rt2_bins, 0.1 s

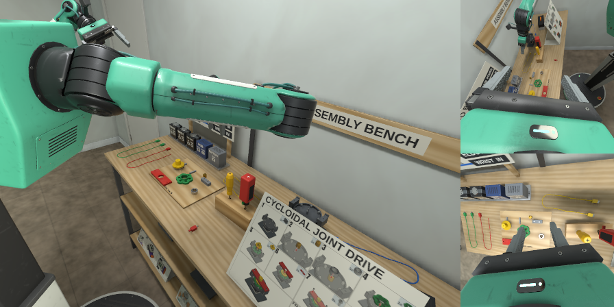R 517 -397 322, 39 -4 -92, -46 -87 -16, 53. L 525 5 602, -25 -78 -57, -77 51 -37, 110. Base. Camera -357 -576 721, 86 12 -50, 16 -99 4

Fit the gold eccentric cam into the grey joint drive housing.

0 134 133 110 128 135 131 148 128 128 128 128 128 128 0 128 128 128
